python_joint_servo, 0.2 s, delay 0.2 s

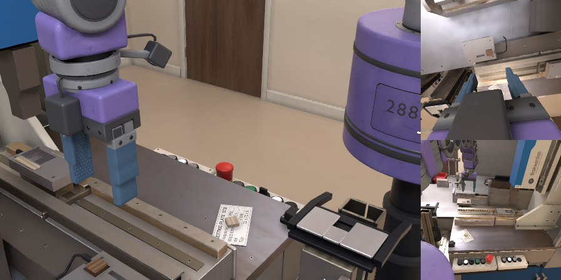R joints 21 25 -3 6 2 27 -14, 696 -204 207, -1 1 -100, -3 -100 0, 65. Torso joints 329. Camera 995 178 497, -71 -54 -45, -60 80 -1
arm.servo_j([0.372, 0.433, -0.051, 0.103, 0.030, 0.480, -0.252])
arm.gripper.move(0.065)
torso.move(0.329)

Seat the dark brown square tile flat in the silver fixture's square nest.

finish()
